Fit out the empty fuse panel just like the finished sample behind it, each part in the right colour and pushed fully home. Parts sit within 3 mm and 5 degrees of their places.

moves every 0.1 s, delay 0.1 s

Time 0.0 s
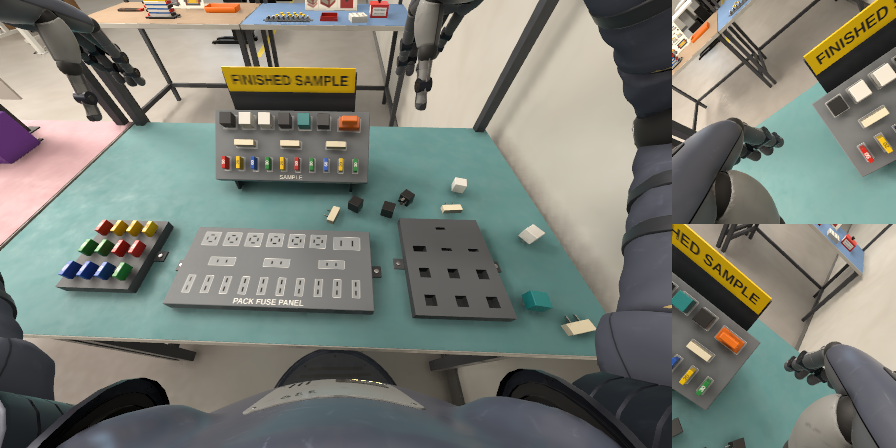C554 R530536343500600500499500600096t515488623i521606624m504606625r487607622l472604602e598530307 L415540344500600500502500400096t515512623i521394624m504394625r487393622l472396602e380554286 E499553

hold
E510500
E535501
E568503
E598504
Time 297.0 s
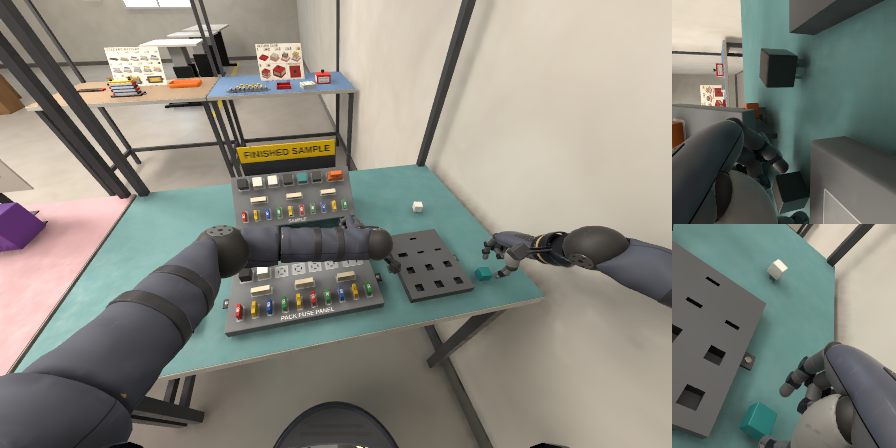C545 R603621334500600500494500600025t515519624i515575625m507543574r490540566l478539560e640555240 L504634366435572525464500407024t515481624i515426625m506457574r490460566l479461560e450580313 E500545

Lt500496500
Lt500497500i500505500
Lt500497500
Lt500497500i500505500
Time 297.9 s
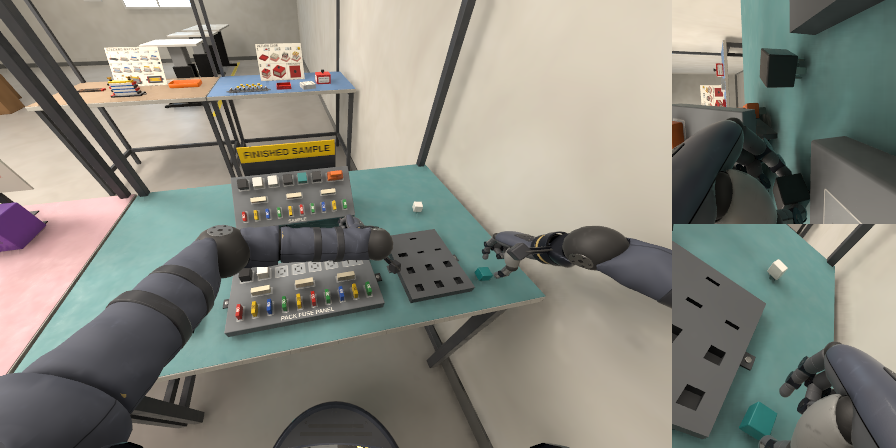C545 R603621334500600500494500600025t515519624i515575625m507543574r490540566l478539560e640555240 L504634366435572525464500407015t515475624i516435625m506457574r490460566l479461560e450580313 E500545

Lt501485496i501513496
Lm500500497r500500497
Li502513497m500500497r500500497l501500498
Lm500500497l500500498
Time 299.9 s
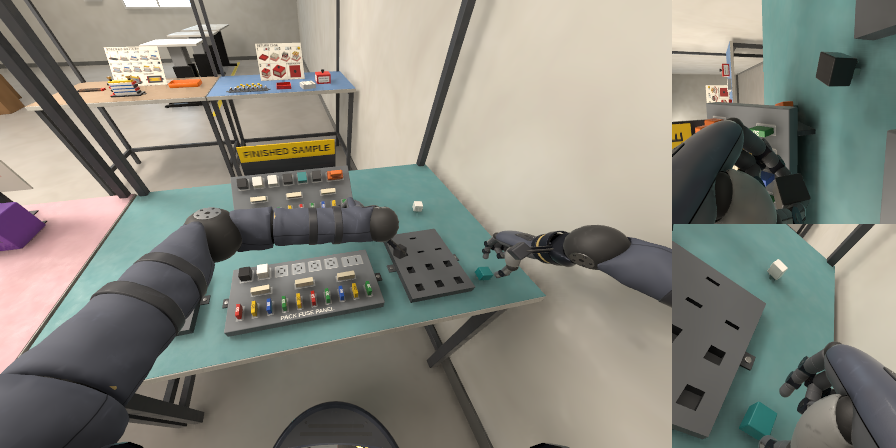C545 R602621334500600500494500600025t515519624i515575625m507543574r490540566l478539560e640555240 L504618366436573525463499407013t515473624i515436625m506455562r490458556l478458551e447572315 E500545

L492494495495506492500
L490492493493508489500
L489491492493509488500
L489491492493509488500e464497495
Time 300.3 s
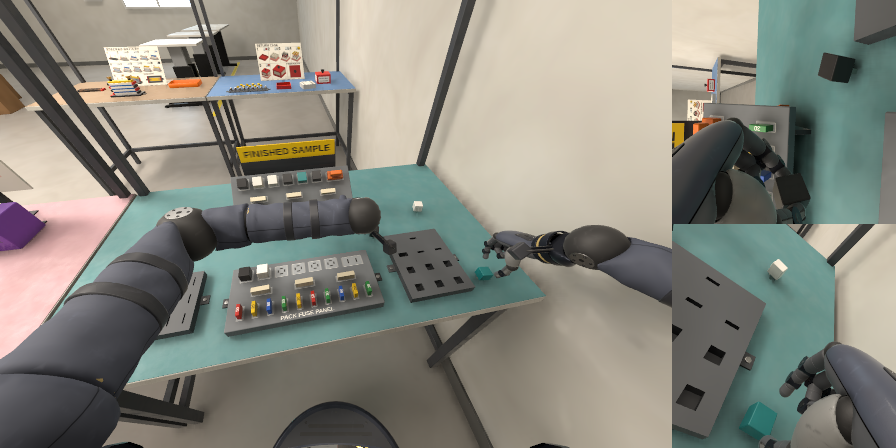C545 R603620334500600500494500600025t515519624i515575625m507543574r490540566l478539560e640555240 L501615363450583525453498412013t515473624i515436625m506455562r490458556l478458551e434571315 E500545

L489492492493509489500
L490491492493509488500
L490492492493509488500
L489492493493509488500
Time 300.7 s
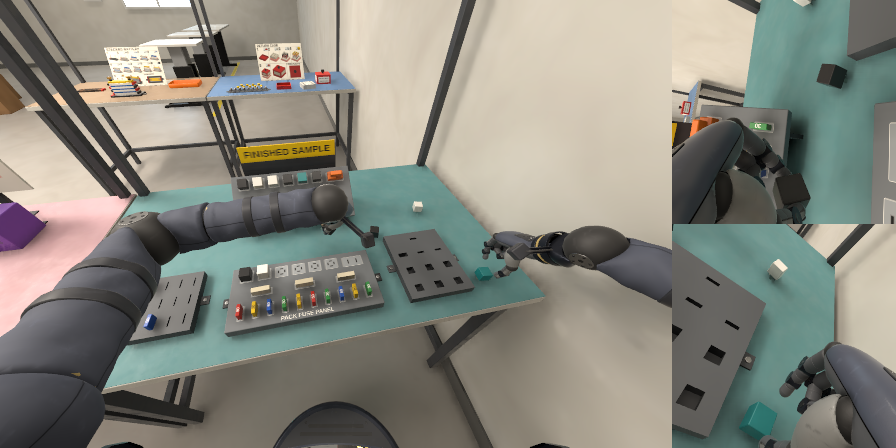C545 R603621334500600500494500600025t515519624i515575625m507543574r490540566l478539560e640555240 L497612360469593521441499419013t515473624i515436625m506455562r490458556l478458551e419572311 E500545

L489494493492509489500
L489495493491508490500
L489497492489508491500
L489499492488508492500
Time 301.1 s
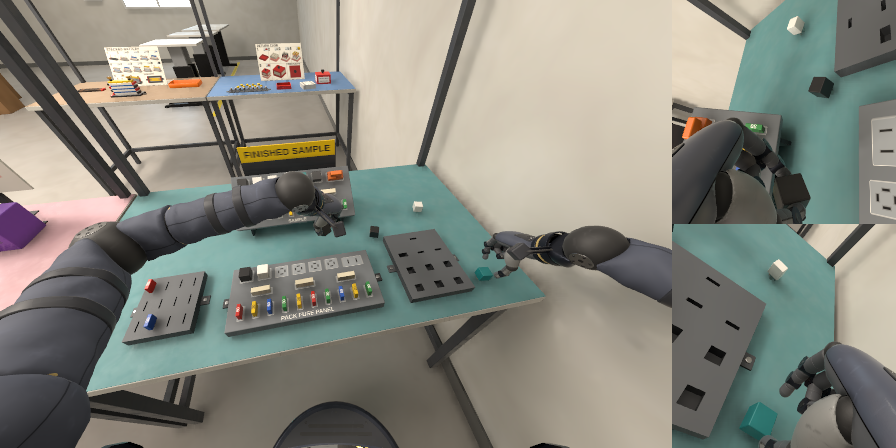C545 R603621334500600500494500600025t515519624i515575625m507543574r490540566l478539560e640555240 L493610356486598511431498428013t515473624i515436625m506455562r490458556l478458551e408572306 E500545

L489501493488508492500
L489501493488509492500
L489501493488509492500
L489500493488508492500
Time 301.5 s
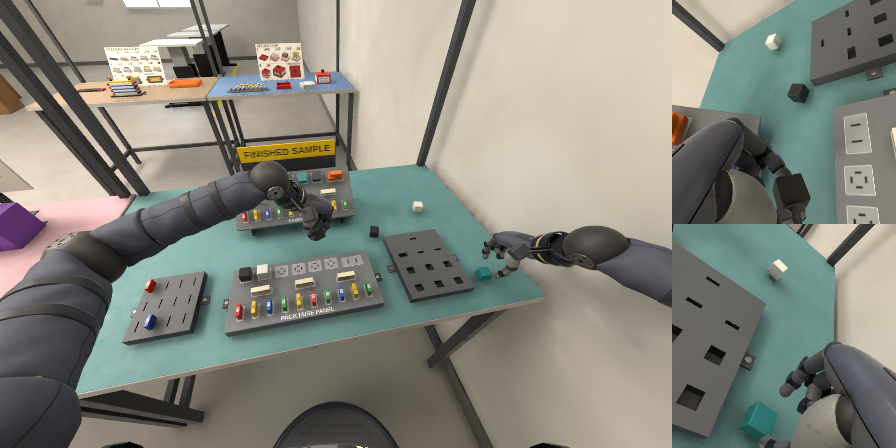C545 R603621334500600500494500600025t515519624i515575625m507543574r490540566l478539560e640555240 L489611352498600494421495438013t515473624i515436625m506455562r490458556l478458551e402574302 E500545

L489501493488508492500
L489501493489508492500
L490501492489508492500
L490501492488508492500
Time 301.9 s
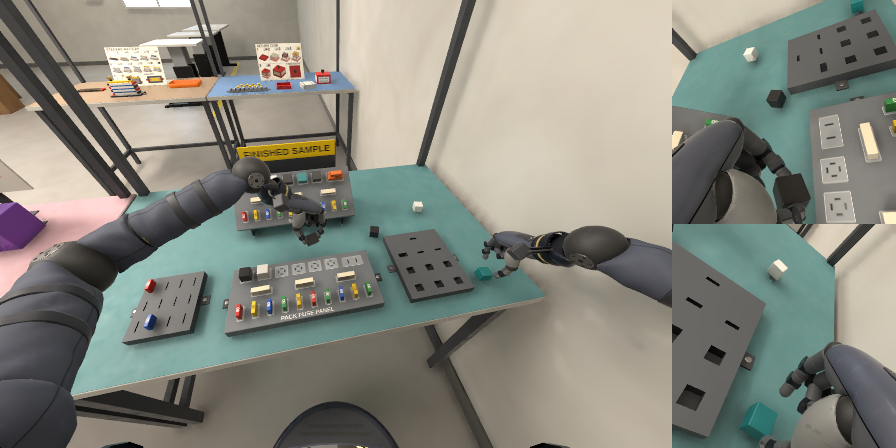C545 R603621334500600500494500600025t515519624i515575625m507543574r490540566l478539560e640555240 L485611348508597477414495449013t515473624i515436625m506455562r490458556l478458551e399576299 E500545

L489501492488508492500
L489501493488508492500
L490501493488509492500
L491501493488509492500
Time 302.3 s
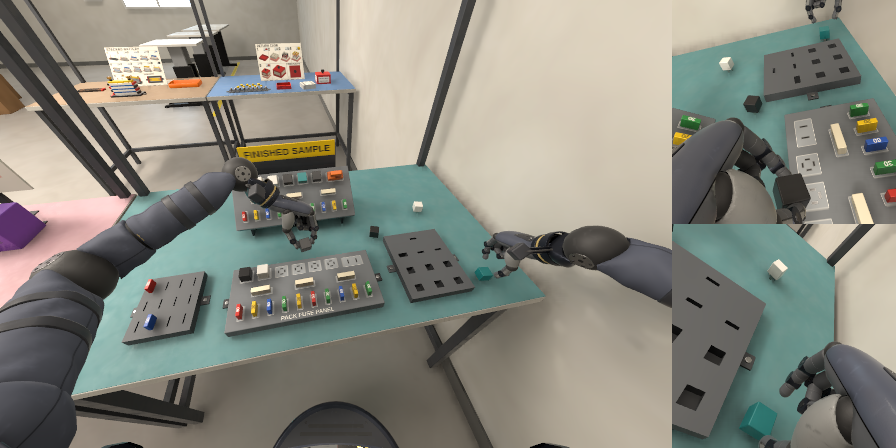C545 R603621334500600500494500600025t515519624i515575625m507543574r490540566l478539560e640555240 L480611344515590459408498461013t515473624i515436625m506455562r490458556l478458551e399580298 E500545

L492505493488508494500
L492509494487508495500
L493512496487508496500e513505507
L494515496487508496500e515505508
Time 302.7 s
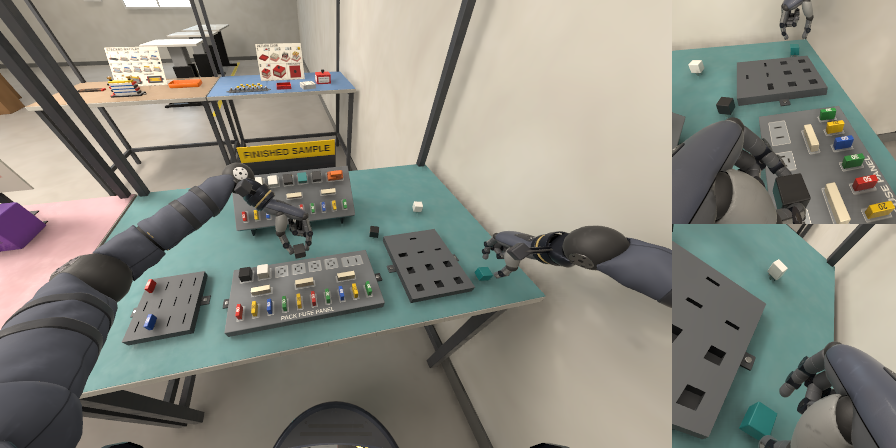C545 R603621334500600500494500600025t515519624i515575625m507543574r490540566l478539560e640555240 L477613341517580443404500472013t515473624i515436625m506455562r490458556l478458551e401582299 E500545

L496515497489507497500
L497515497491506498500
L498513498
L500512499
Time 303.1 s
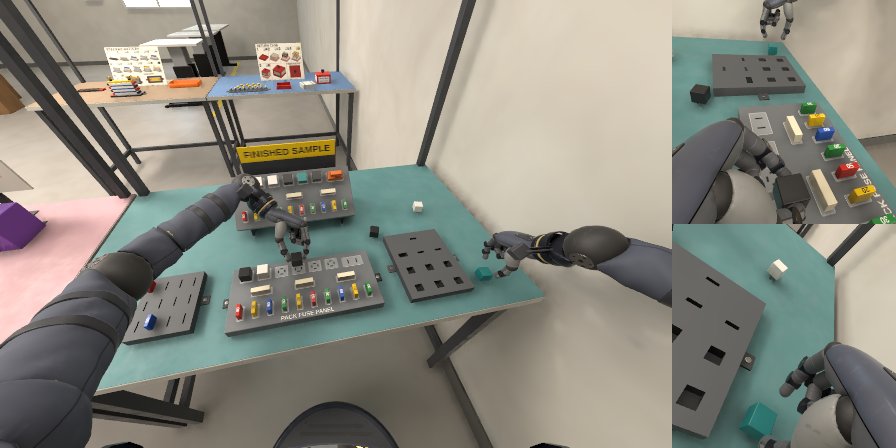C545 R603621334500600500494500600025t515519624i515575625m507543574r490540566l478539560e640555240 L476620339514570430402501481013t515473624i515436625m506455562r490458556l478458551e408586301 E500545

L500507500500500500500
hold
hold
L500501500
L500503500
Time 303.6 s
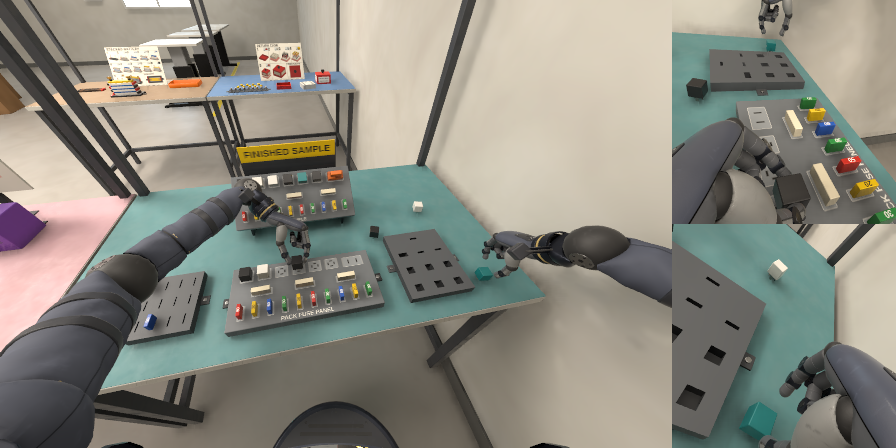C545 R603621334500600500494500600025t515519624i515575625m507543574r490540566l478539560e640555240 L476622340514570430402501481013t515473624i515436625m506455562r490458556l478458551e409586301 E500545

L500504500500499500500
L500503501
hold
L500500500
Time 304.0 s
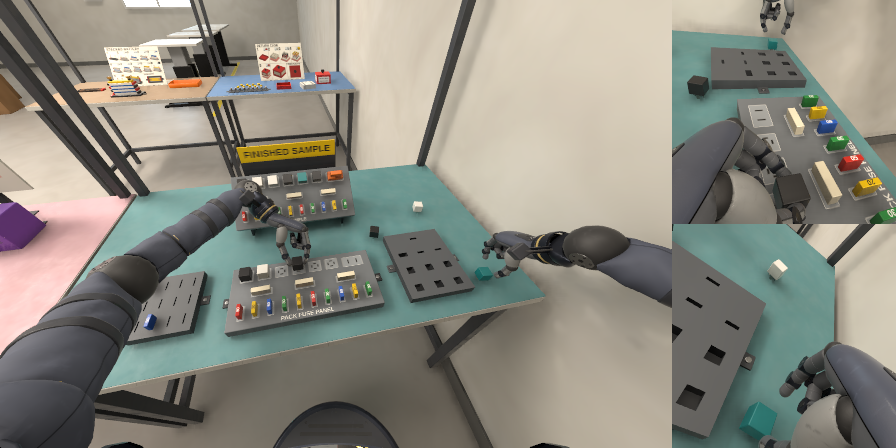C545 R603621334500600500494500600025t515519624i515575625m507543574r490540566l478539560e640555240 L476623340515570430402501480013t515473624i515436625m506455562r490458556l478458551e409587301 E500545

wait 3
L499500500
L499501500
L500502500
L500502499
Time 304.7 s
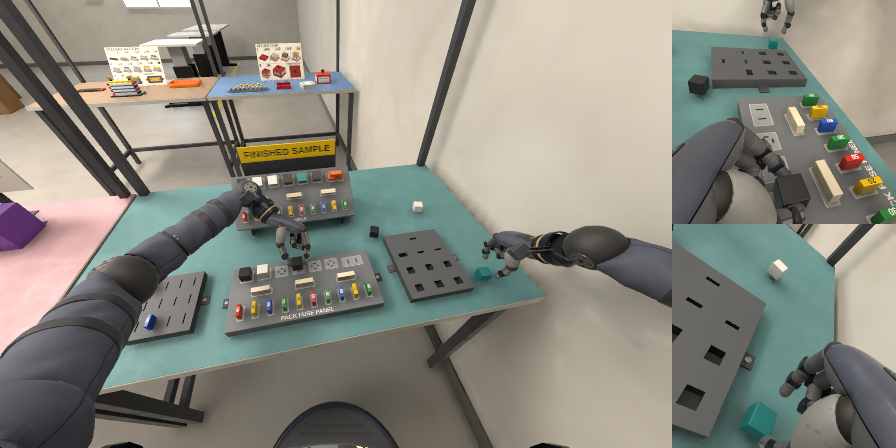C545 R603621334500600500494500600025t515519624i515575625m507543574r490540566l478539560e640555240 L475624340515570430402501480013t515473624i515436625m506455562r490458556l478458551e409587301 E500545

L500502499
L500502500
L500503500
hold
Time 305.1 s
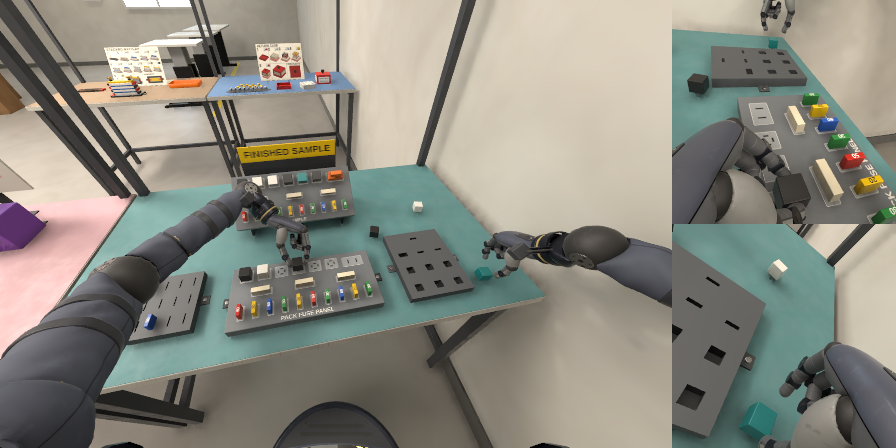C545 R603621334500600500494500600025t515519624i515575625m507543574r490540566l478539560e640555240 L475625340515570430402501480013t516473624i515436625m506455562r490458556l478458551e409587301 E500545

Lt499487497r500499499
hold
hold
L500503500t500479494i504521492m500500501r500500501
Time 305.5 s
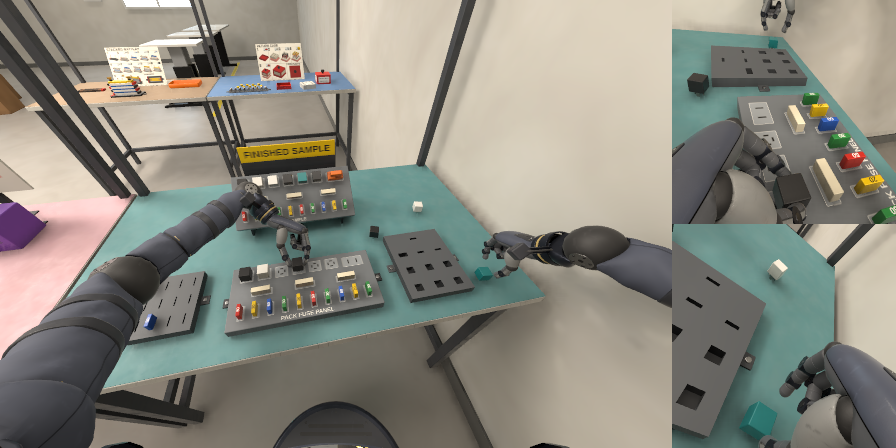C545 R603621334500600500494500600025t515519624i515575625m507543574r490540566l478539560e640555240 L475625340515570430402501480013t515473624i515436625m506455562r490457555l478458551e410588301 E500545

L500505500t501471490i505528488
L500506500t501471489i505529487
L500506500t501469489i504529487r499500500
L501507499t501470489
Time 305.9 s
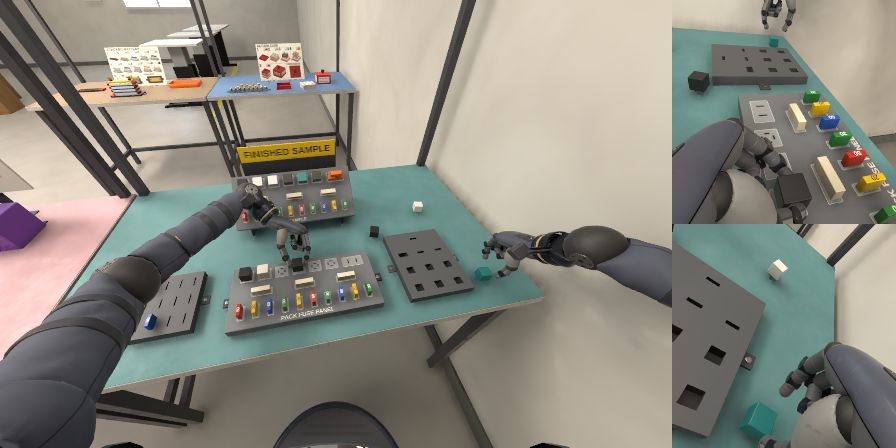C545 R603621334500600500494500600025t515519624i515575625m507543574r490540566l478539560e640555240 L475626340515570430402501480012t516473624i517437625m506455563r490457556l478458551e410588301 E500545

L501507499
L500508499
L500509499
L500511500
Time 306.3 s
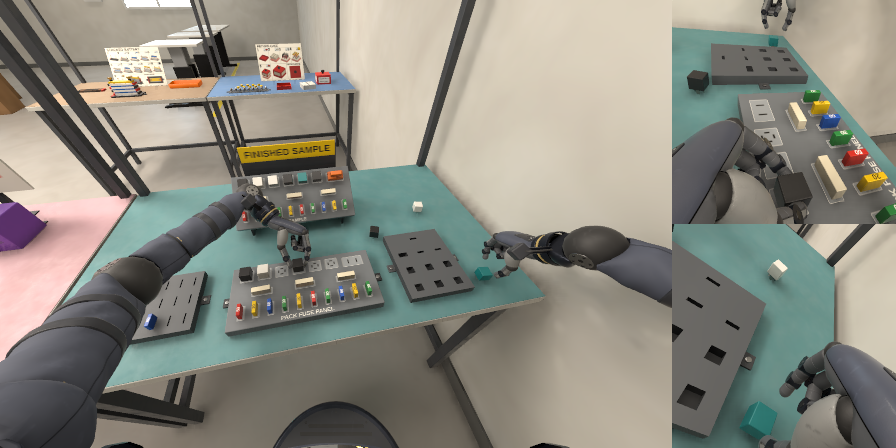C545 R603621334500600500494500600025t515519624i515575625m507543574r490540566l478539560e640555240 L476627340515570430402501480012t517473624i517437625m506455563r489457556l478458551e410588301 E500545

L500510500
L500510499
L500512499
L500513499t501470489m500500499
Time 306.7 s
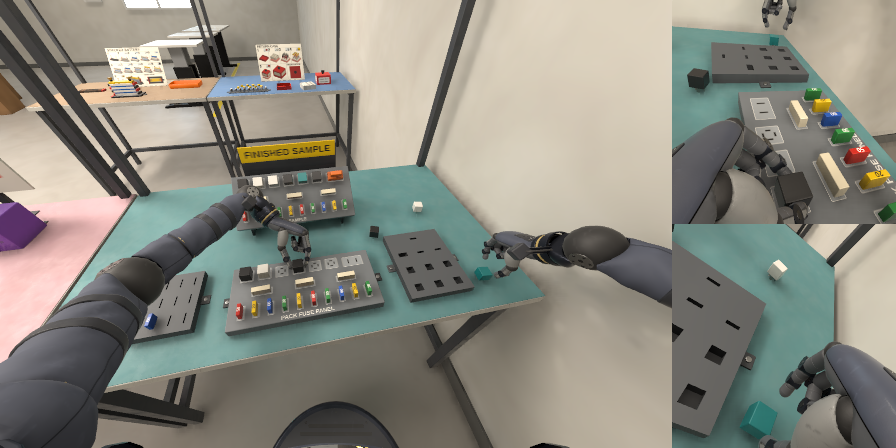C545 R603621334500600500494500600025t515519624i515575625m507543574r490540566l478539560e640555241 L476628341515570430402502480012t518473624i517437625m506455563r489457556l478458551e411589302 E500545

L500514498
L500514498
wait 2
L500510498
L500507498
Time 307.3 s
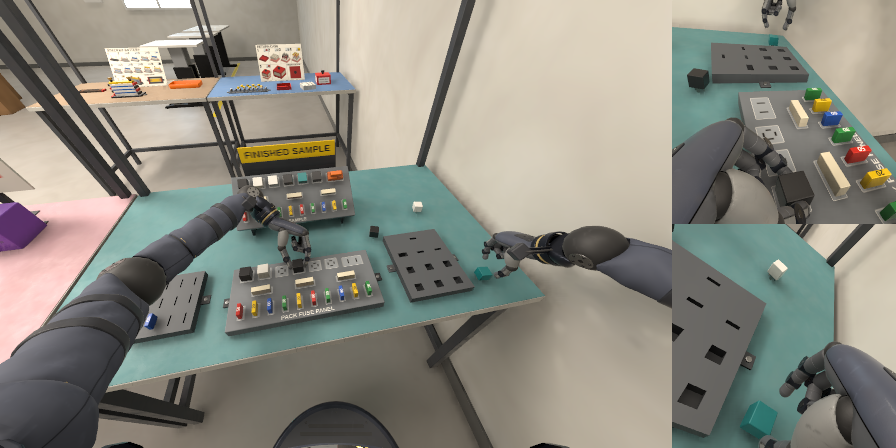C545 R603621334500600500494500600025t515519624i515575625m507543574r490540566l478539560e640555241 L476628341515570430402502481012t519473624i517437625m506455562r489457556l478458551e412589302 E500545

L500505498
L500502498500499500500
L500500498
L501498499
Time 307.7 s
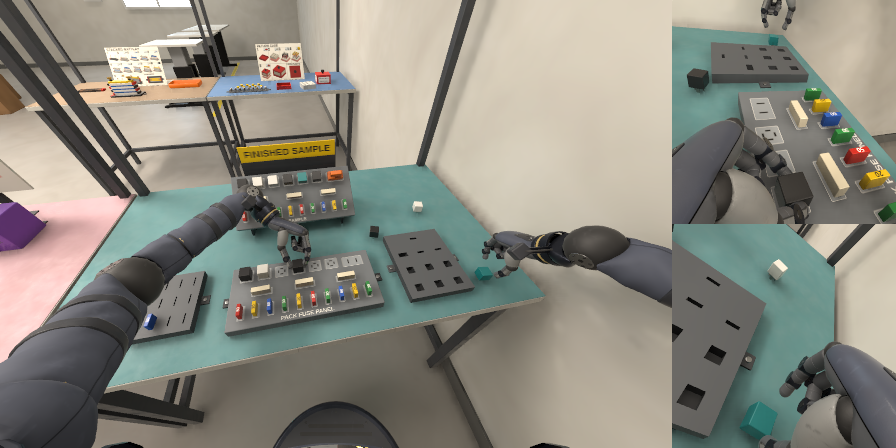C545 R603621334500600500494500600025t515519624i515575625m507543574r490540566l478539560e640555240 L476627340515570430402502480012t517473624i517437625m506455562r489457556l478458551e410589301 E500545

L501498499
hold
hold
Lt502484496i502515495
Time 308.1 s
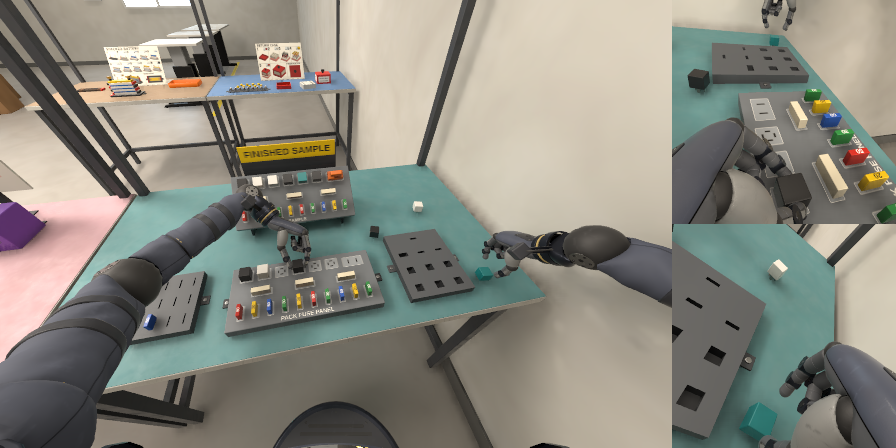C545 R603621334501600500494500600025t515519624i515575625m507543574r490540566l478539560e640555240 L476627340515570430402501480014t516474624i516436625m506455562r489457556l478458551e410589301 E500545

L501500499t501500500i501500500
Lt500501500i500499500
Lt500502500i500497500
L500501499t500503500i500497500
L500501500t500506500i500493500m500501503r500500502l500501501
Li499494500m500501506r500501504l501503503
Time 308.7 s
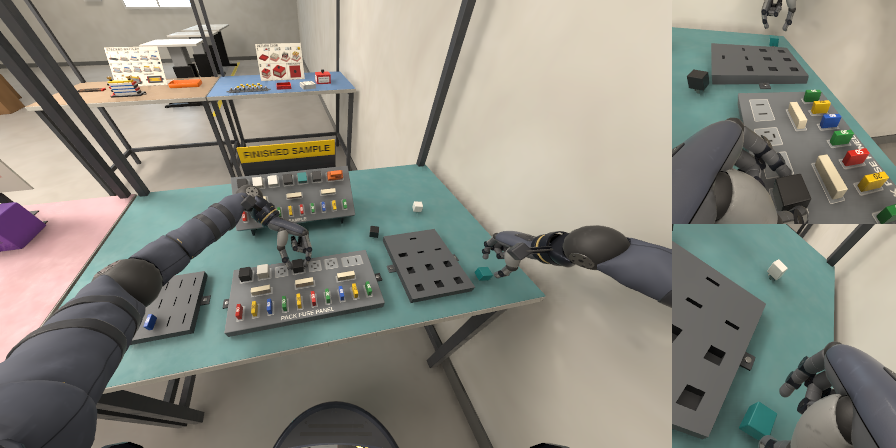C545 R603621334500600500494500600025t515519624i515575625m507543574r490540566l478539560e640555240 L476627340515570430402502480020t516478624i516432625m506455563r489457557l478458551e410589301 E500545

L500499500t499502500i499495500l500501504
L499491500m500500506r501503504l501501503
L499481500m500500506r501502504l500499504
L500483500l501501504e495491502
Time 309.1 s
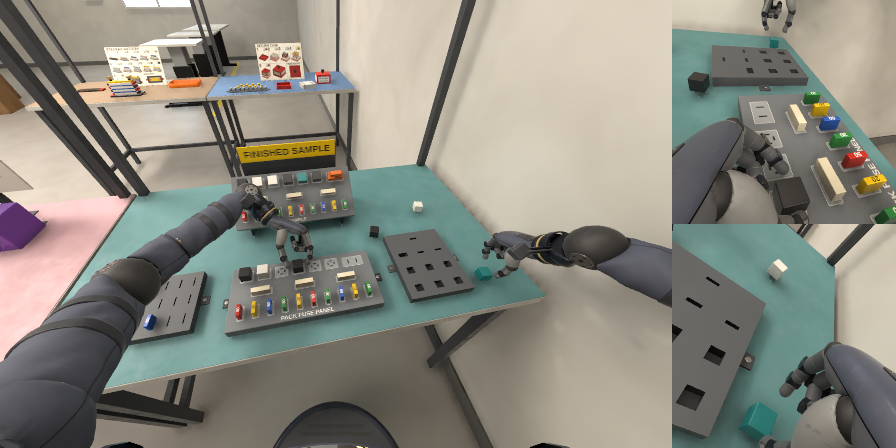C545 R603621334500600500494500600025t515519624i515575625m507543574r490540566l478539560e640555240 L476623340515570430402501480024t515481624i515427625m506456571r490460562l478460555e409588301 E500545

L500492500r500500502l501501504
Lm500500502r500500502
Ll500500501
Lt500497500i500502500r500499502
L501500498502500501500t500495500i500504500
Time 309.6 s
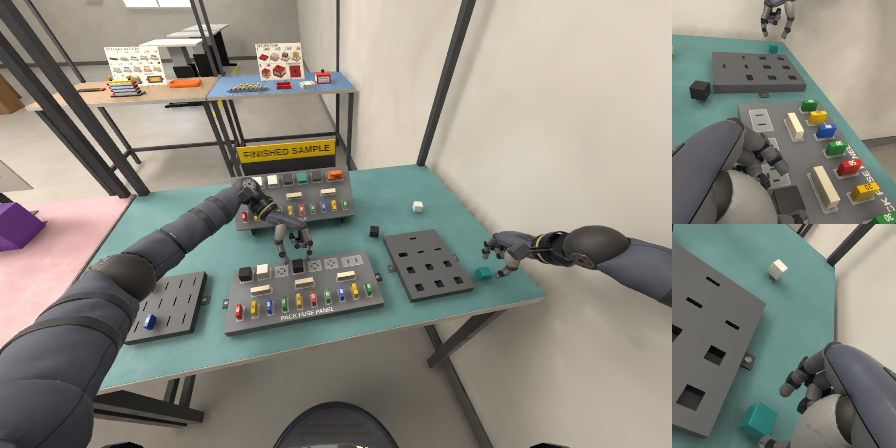C545 R603621334500600500494500600025t515519624i515575625m507543574r490540566l478539560e640555240 L476621340515570430402501480024t515480624i515427625m506456574r491460565l479461559e409586301 E500545

L502498495505499501500t500495500i500504500
L502497492508498502500t500495500i500504500
L503496490512498503500t500496500i500505500
L504495489514498504500t500496500
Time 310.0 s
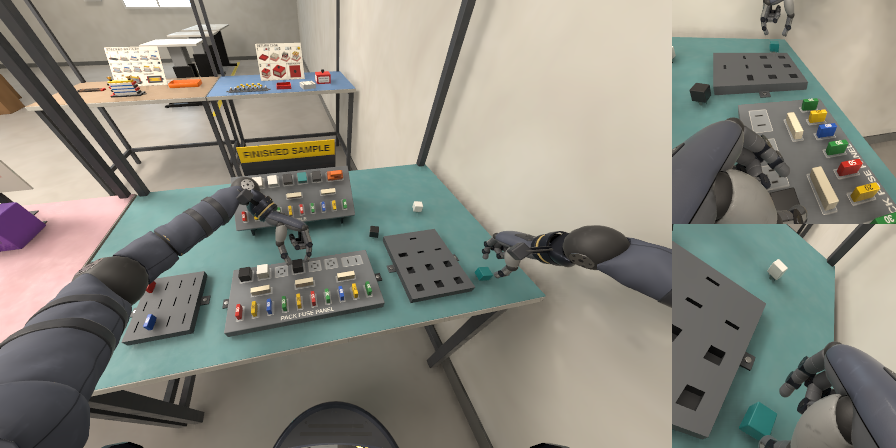C545 R603621334500600500494500600025t515519624i515575625m507543574r490540566l478539560e640555240 L476620338515576437402501478016t515474624i515431625m506456574r491460566l479461559e403585298 E500545

L505495489514498504500t500496500i500505500
L505496488513498503500t500496500i500505500
L504496488513497503500t499496500i500505500
L504499489514497504500t499496500i500505500
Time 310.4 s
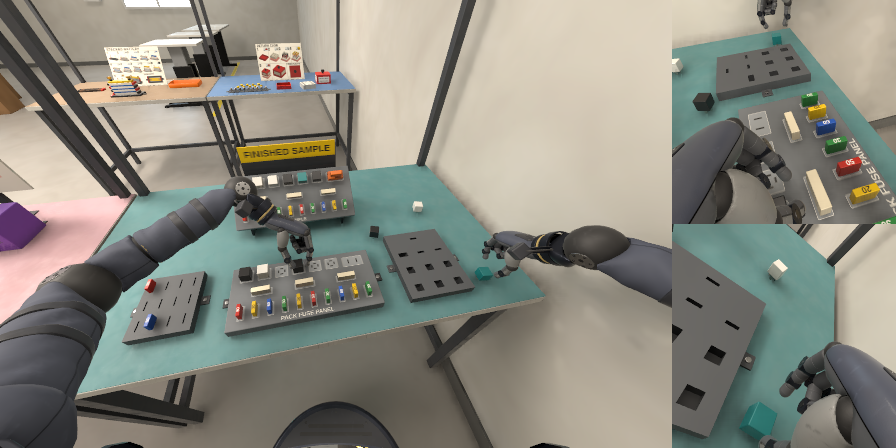C545 R603621334500600500494500600025t515519624i515575625m507543574r490540566l478539560e640555240 L478619333512588455403500476008t516470624i516437626m506456574r491459566l479461559e395584293 E500545

L504503489514497504500t499496500i500505500
L504505489513497504500t500495500i500505500
L504505489513497504500t500495500i500505500
L504505490512497503500t501495500i501506500e490495493
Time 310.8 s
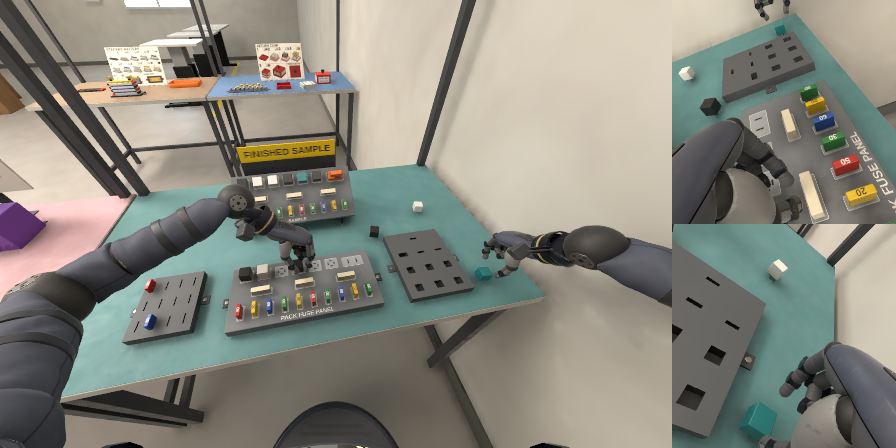C545 R603621334500600500494500600025t515519624i515575625m507543574r490540566l478539560e640555240 L480620330507596475404499471000t515465624i516443626m506456574r491459566l479461559e390583289 E500545

L503504492510498503500t500495500i501506500
L502503494508498502500t500495500
L502502496506499501500t500498499i501504499
L501502497t501491497i502509497m500500498r500500499l500500499
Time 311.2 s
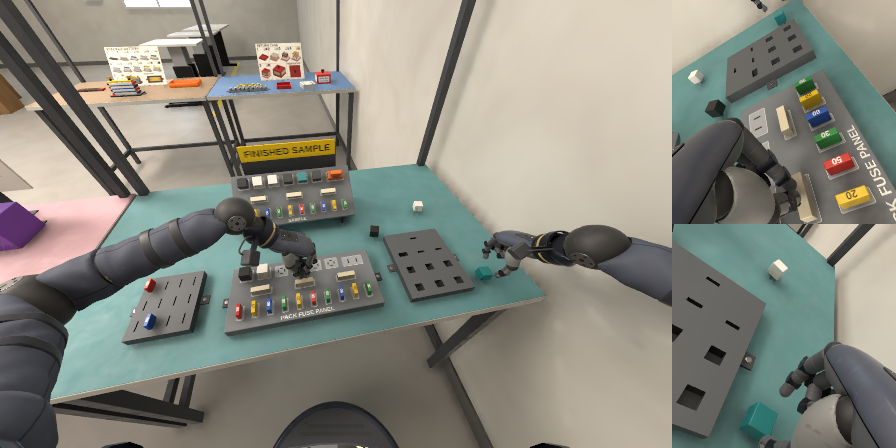C545 R603620334500600500494500600025t515519624i515575625m507543574r490540566l478539560e640555240 L481622327504599489405500468000t515461625i517448626m506456574r491459566l479461559e387581287 E500545

L500501499t502484494i503516494m500500497r500500497l500500497
Lt502477491i503522490m500500497l501500497
Li503522490m500500497r499500497
Lt501489496i501509496m500500497r499500497l501499498
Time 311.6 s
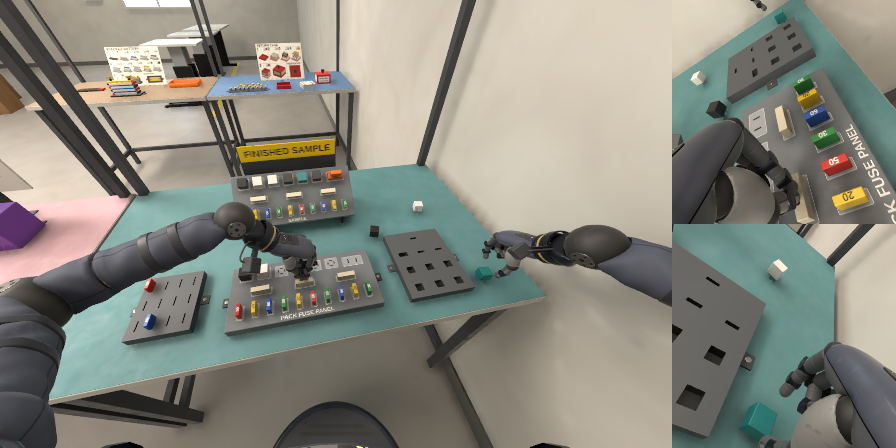C545 R603620334500600500494500600025t515519624i515575625m507543574r490540566l478539560e640555240 L481622327504599490405501468000t514459624i518451625m506456571r491460563l479461557e387581287 E500545

Lt502494499i500504499m500500497
Lt502488497i501509497m500500499r500499499l500499499
L500501500t504477491i504522490m500500497r500499498l500499498
L500504500t503478491i504521490m500500497r500499497
